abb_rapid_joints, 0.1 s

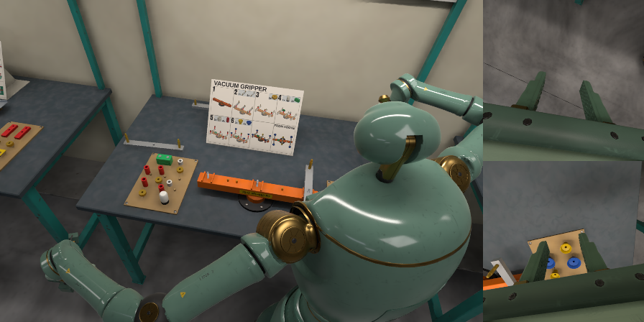R joints 131 78 -122 115 -118 109 -146, 387 -402 241, 0 0 -100, -56 -83 0, 45. L joints 140 108 -133 69 103 -85 -34, 276 757 112, 20 14 -97, -39 -89 -21, 52. Torso joints 378. Base. Camera -233 480 1019, 63 -28 -72, -38 -92 3
T_ROB_R: MoveAbsJ [131.0,78.1,-122.2,115.0,-117.7,109.1,-146.5], vmax, fine, tool0;
T_ROB_R: g_MoveTo 45.0;
T_ROB_L: MoveAbsJ [139.8,108.0,-132.9,68.6,102.6,-85.0,-33.9], vmax, fine, tool0;
T_ROB_L: g_MoveTo 52.1;
Set_torso [378.2];
Set_base [0.0,0.0,0.0];

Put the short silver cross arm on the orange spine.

T_ROB_R: MoveAbsJ [130.9,77.9,-122.2,114.9,-117.6,109.0,-146.4], vmax, fine, tool0;
T_ROB_L: MoveAbsJ [139.9,107.9,-133.1,68.4,102.7,-84.9,-34.0], vmax, fine, tool0;
Set_base [-1.7,9.2,-1.3];
